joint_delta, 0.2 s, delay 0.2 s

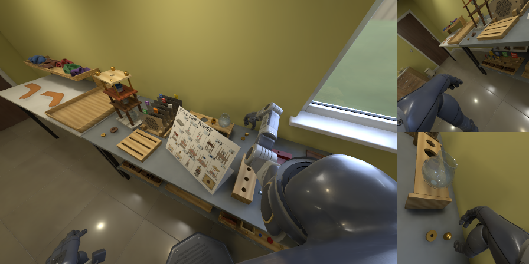R joints 44 55 15 38 13 -63 -57, 542 -631 98, -2 -13 -99, 100 -7 -1, 38, tips 15 20 124, 24 73 126, 7 74 125, -10 40 66, -21 40 59. L joints 69 -40 -16 134 21 -62 -48, 297 293 107, 12 4 -99, -95 -28 -13, 96, tips 15 12 123, 21 -106 124, 4 -106 125, -13 -107 122, -28 -104 102. Torso joints 610. Base. Head -26 46. Camera 106 -38 713, 63 -30 -72, -44 -90 0

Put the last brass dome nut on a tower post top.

R509515502420514564459501t500500500i500500500m500500500r500500500l500500500 L500500501500500500500500t500500500 B500500500
